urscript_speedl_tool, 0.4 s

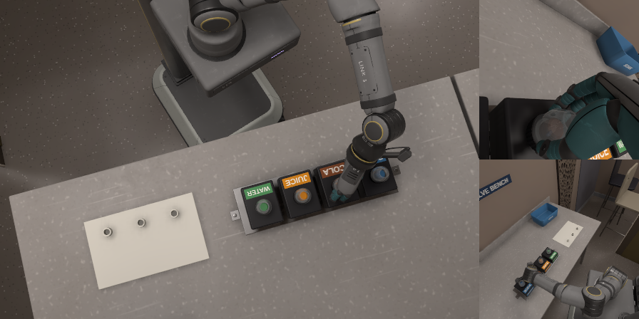R 244 1008 77, 2 100 -1, -49 0 -87, 29, tips 11 17 104, 19 58 105, 4 60 106. Base. Camera 1094, 0 99 14, 100 0 0

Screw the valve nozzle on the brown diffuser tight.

speedl(in_tool([0.003, 0.002, 0.000, 0.00, 0.01, 0.45]), a=5)
rq_move(209)
set_thumb([0.004, 0.003, 0.000])
set_index([0.000, 0.000, 0.000])
set_middle([0.000, 0.000, 0.000])
set_base([0.000, 0.000, 0.000])
